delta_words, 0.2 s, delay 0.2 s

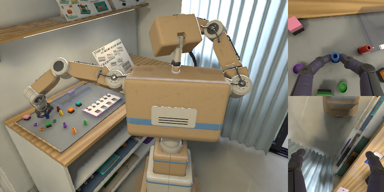R 244 520 1184, 0 100 0, -99 0 14, 126, tips 0 -74 146, 0 74 147. L -644 774 1022, -26 79 56, 72 -22 66, 11, tips 0 13 145, 0 -14 146. Base. Camera 1600, -1 54 84, 100 2 0

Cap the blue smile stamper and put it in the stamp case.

R right 0 L left 2 down 6 near 2 tipnear 1 tipleft 1 close 11t500485494i500522490 B500500500
